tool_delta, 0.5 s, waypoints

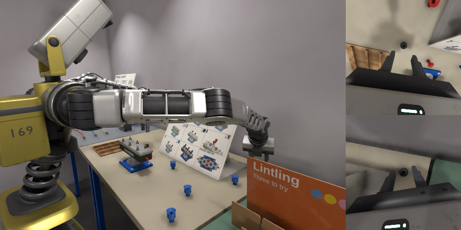R 343 361 766, 25 86 44, 87 0 -49, 44. L -172 292 1085, -1 100 0, 61 0 -80, 44. Base. Camera 405, -1 20 98, 100 5 0

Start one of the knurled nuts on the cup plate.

R500500500 L500501591500501483500 B500500500
